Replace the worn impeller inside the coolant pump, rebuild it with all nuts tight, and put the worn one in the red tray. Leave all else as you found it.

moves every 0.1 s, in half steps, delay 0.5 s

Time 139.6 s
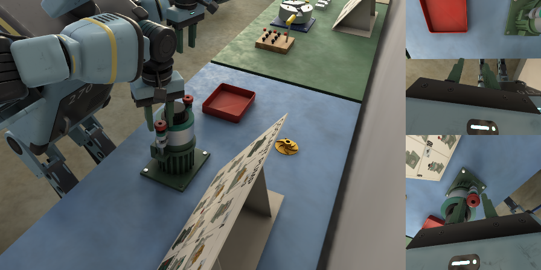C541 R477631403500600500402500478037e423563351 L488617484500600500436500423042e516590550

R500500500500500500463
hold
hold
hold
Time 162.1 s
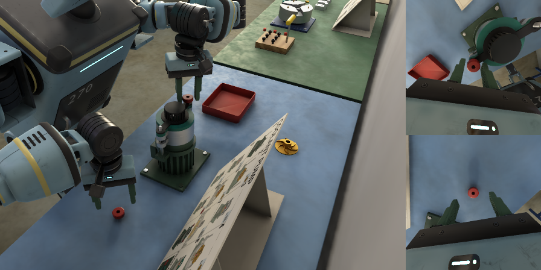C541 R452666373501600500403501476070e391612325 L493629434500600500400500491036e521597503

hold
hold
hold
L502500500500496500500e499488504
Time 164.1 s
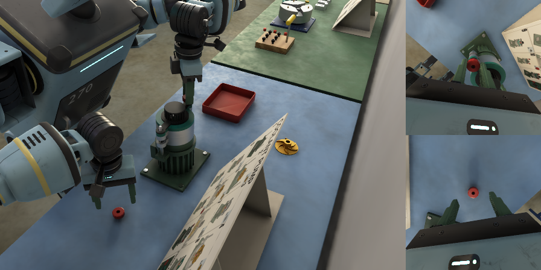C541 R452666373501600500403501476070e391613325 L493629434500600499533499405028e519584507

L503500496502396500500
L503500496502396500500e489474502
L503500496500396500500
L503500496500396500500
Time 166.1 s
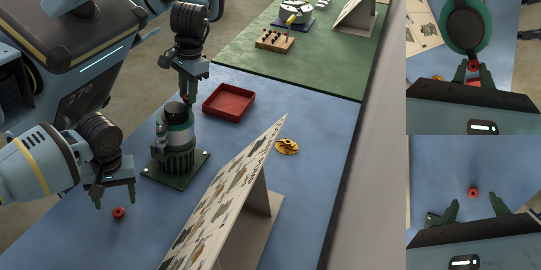C541 R451666373501600500403501476070e391613325 L493629434500600500437500577028e509562509

hold
L498500500500506500500
L498500500500544500500e519530497
L500500500500586500500
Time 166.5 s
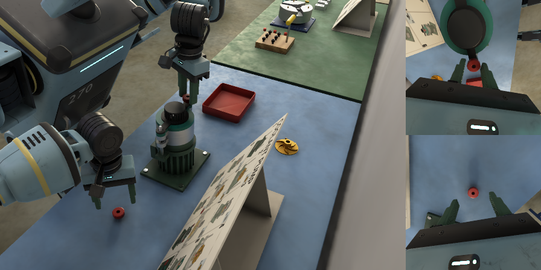C541 R452666373501600500403501476070e391613325 L493629434500600500436500577038e509562509

L502502500500606500500
L500500500498612500500
L500500500498612500500
L500500500500612500500e513528496
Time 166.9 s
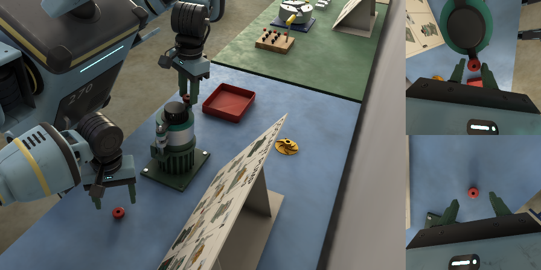C541 R452666373501600500403501476070e391613325 L493629434500600500440500580036e509562509

L500502500500612500500
L500500498498612500500
L500502500500610500500e509522497
L500500500500608500500e502506498
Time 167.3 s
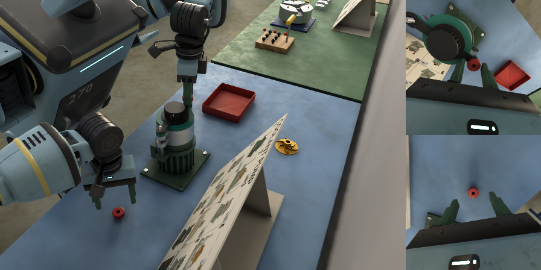C541 R452666373501600500403501476070e391613325 L493629434500600500515500599036e514571508

L498500500500608500500
L498500500500610500500e507522495
L500502500500612500500
L500500500498612500500e507522497
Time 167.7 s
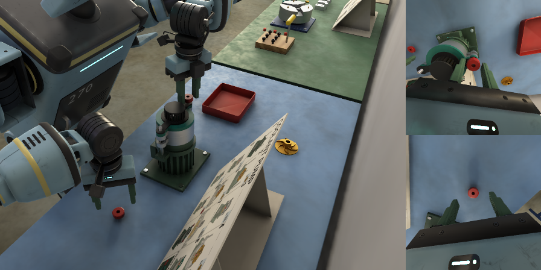C541 R452666373501600500403501476070e391613325 L493629434500600500588500547036e517579507

L500500500498612502500
L500500500500612500500
L500502500500614500500e503518492
L500500500498614500500
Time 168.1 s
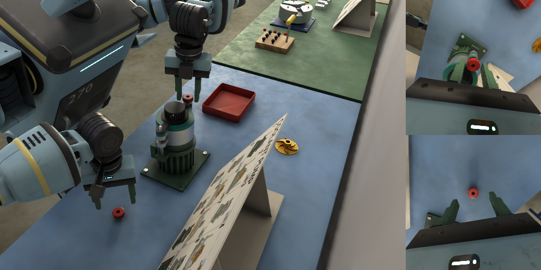C541 R452666373501600500403501476070e391613325 L493629434500600500595500468036e519583506

L500500500498612500500
L500502500500612500500e503520492
L500502500500612500500
L500500500498612500500
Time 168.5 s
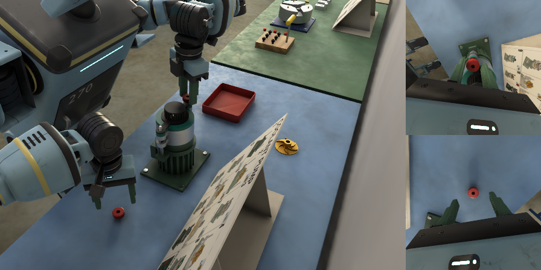C541 R452666373501600500403501476070e391613325 L493629434500600500539500408036e520588505

L500500500498612502500e503518496
L500500500500612500500
L500500500500612500500
L500500500498610500500e502516498
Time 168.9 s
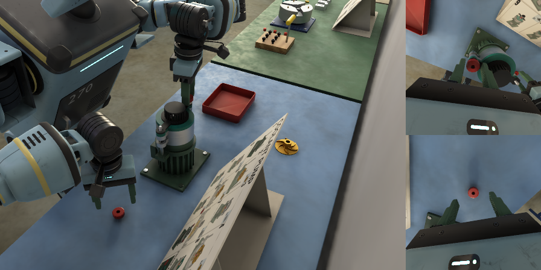C541 R452666373501600500403501476070e391613325 L493629434500600500468500405036e520591504

L500500500498574500500
L500500500500530500500
hold
hold
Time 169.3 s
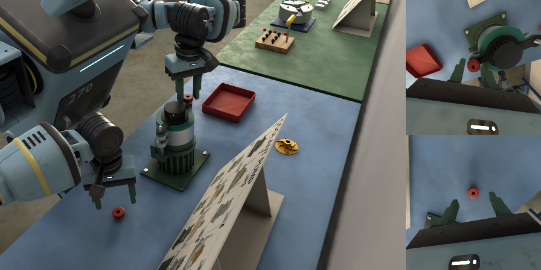C541 R452666373501600500403501476070e391613325 L493629434500600501408500460036e521595503

L500500500500500500464
hold
hold
hold
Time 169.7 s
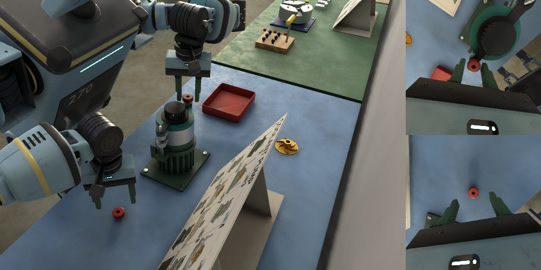C541 R452666373501600500403501476070e391613325 L493629434500600500400500503036e521598502

L502500500500496500500
L502500500500462500500e498470510
L502500500500418500500e495456515
L502500500500394500500
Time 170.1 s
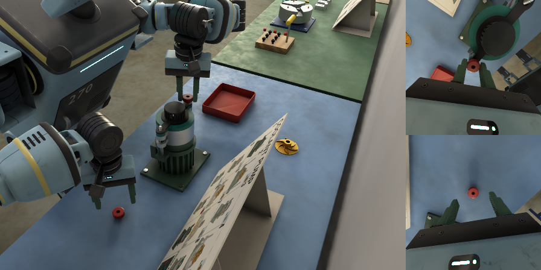C541 R452666373501600500403501476070e391613325 L493629434500600500400500503028e521598502

L502500500502388500500
L502500500502388500500e495478503
L500500500502386500500
L500500500502386500500e495474507
L500500500502388500500
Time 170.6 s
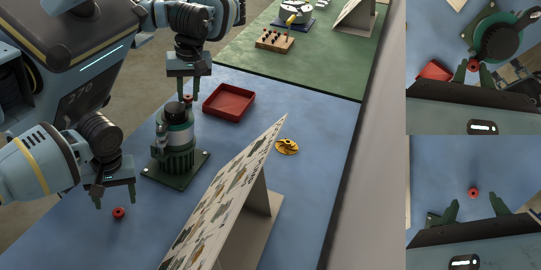C541 R451666373501600500403501476070e391612325 L493629434500600500406500465028e521592504

L500500498502388498500
L500500498502388498500e493476503
L500500498502388500500
L500500498502388500500e491474503
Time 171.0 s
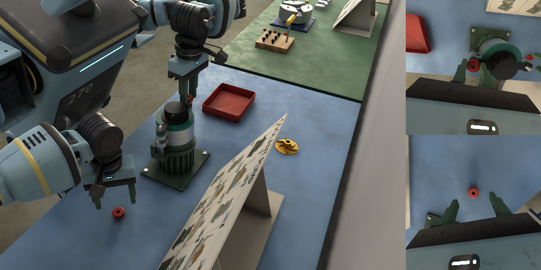C541 R452666373501600500403501476070e391613325 L493629434500600500454500411028e520589505

L500500498502390500500
L501500496502392500500
L501500496502390500500
L501500496502388500500
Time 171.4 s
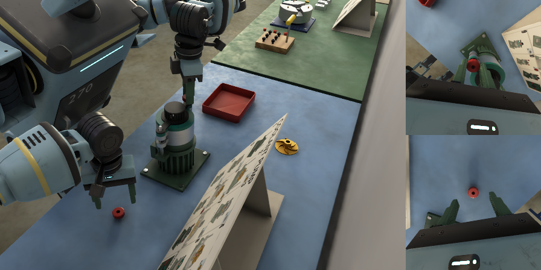C541 R452666373501600500403501476070e391613325 L493629435500600500535499406028e519584507

L501500496500388502500e491478503
L503500496500388502500
L503500496500388500500e487470504
L503500496500388500500
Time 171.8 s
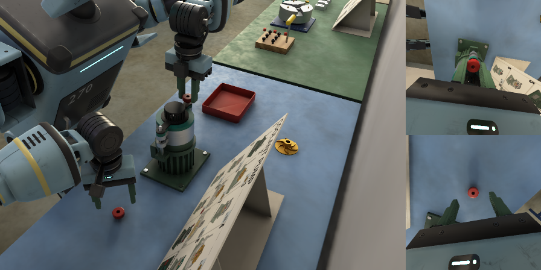C541 R451666373501600500403501476070e391613325 L493629435501600500592499462028e517579508

L503500496500388500500e484468501
L503500496502388500500
L505500497502388500500e482466501
L504500499500388498500
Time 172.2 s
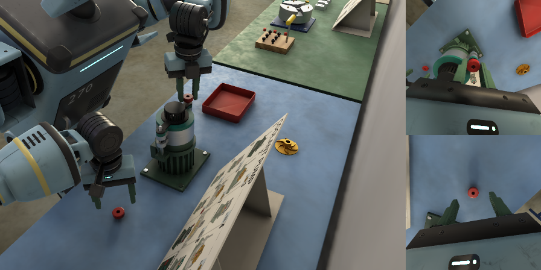C541 R451666373501600500403501476070e391613325 L493629435500600500591500542028e516574508

L504500499500386498500
L504500499502388498500e474464496
L504500499502422498500
L504500499502466498500
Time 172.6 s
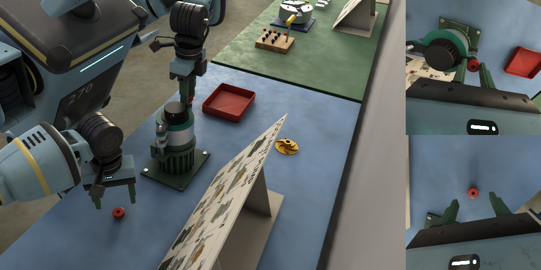C541 R451666373501600500403501476070e391613325 L492629434499600500520500598028e511566509

hold
hold
L504500499500500500510
L504500499500500500508
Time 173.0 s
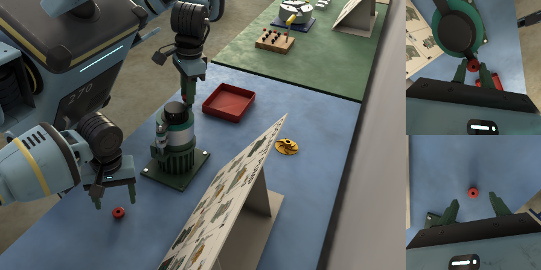C541 R451666373501600500403501476070e391613325 L492629434499600499443500582028e507560509

hold
hold
L498500502502514498500
L498500502500556500500
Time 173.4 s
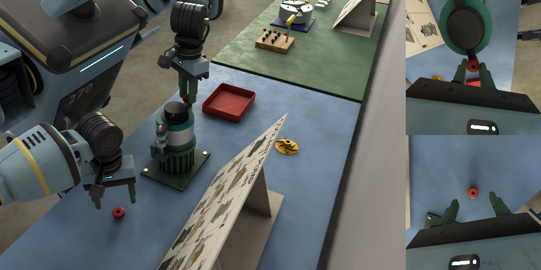C541 R451666373501600500403501476070e391613325 L492629434500600500437500578028e507559509

L500500500500594500500
L502500500498610500500
L500500500498612500500
L500500500500612500500e519534497
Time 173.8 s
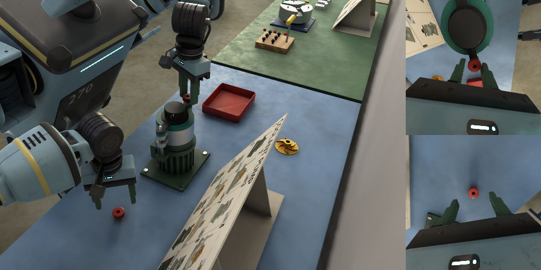C541 R452666373501600500403501476070e391613325 L493629434500600500438500578036e507560508

L500500500500612500500
L500500498498612500500e514528498
L500502500498612500500
L500500500500614500500e511526496
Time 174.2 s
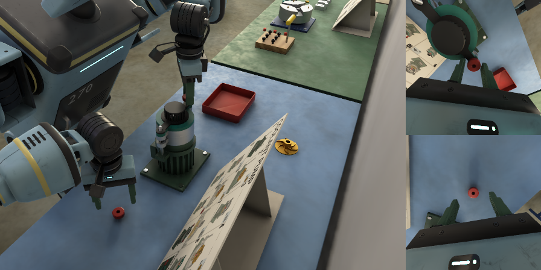C541 R452666373501600500403501476070e391613325 L493629434500600500500500600036e512568509

L500502500500612500500
L498500500500612500500
L500500500500612500500e509524495
L500500500500612500500
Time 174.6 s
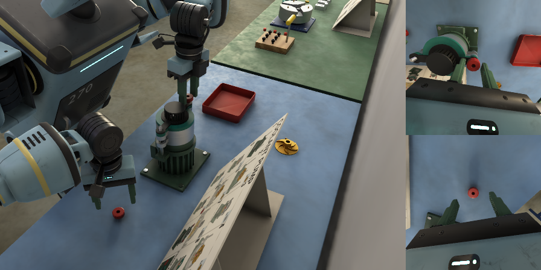C541 R452666373501600500403501476070e391613325 L493629434500600500567500574036e515573508

L500500500498612500500
L500500500498612500500e507522497
L500500500500612500500
L500500500500612500500
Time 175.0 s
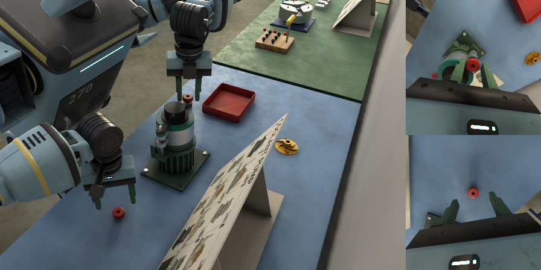C541 R452666373501600500403501476070e391613325 L493629434500600500599500490036e518580507

L500502500500612500500e505522495
L500500500498612500500
L500500500498614500500e503518494
L500500500498614500500
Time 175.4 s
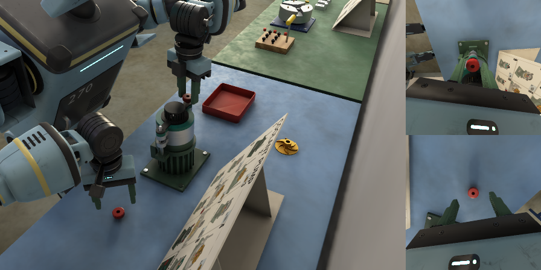C541 R452666373501600500403501476070e391613325 L493629434500600500567500426036e519584506

L500500500500612500500
L500500500500612500500e503518494
L500500500500612500500
L500500500498612500500
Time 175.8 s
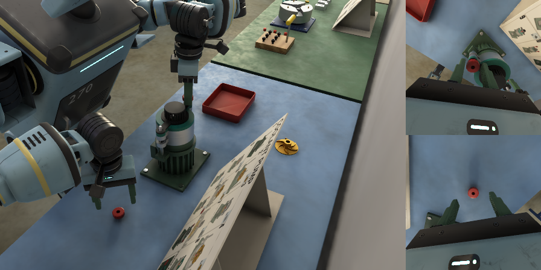C541 R452666373501600500403501476070e391613325 L493629434500600500491500400036e520589505

L500502500498598502500e501516494
L500500500500556502500
L500500500500518500500
hold
